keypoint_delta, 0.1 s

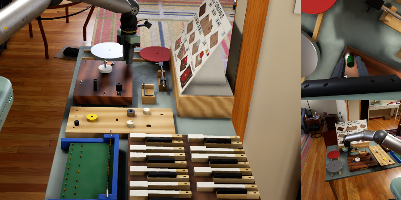R -55 843 1740, -1 100 -1, 54 0 -84, 28. Base. Camera 1673, 2 51 86, 100 -5 0

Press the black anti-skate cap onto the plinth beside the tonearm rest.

R501496500499501501499501501 B500500500
